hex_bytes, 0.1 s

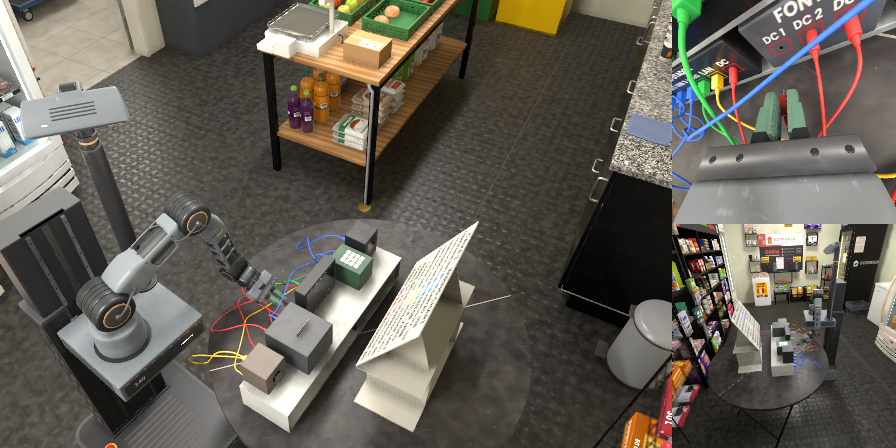R -166 1472 1083, 80 50 -33, -51 28 -82, 12. Base. Camera 1535, 1 72 70, 100 -1 0

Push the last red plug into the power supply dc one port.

848801877800800800FFF800800800
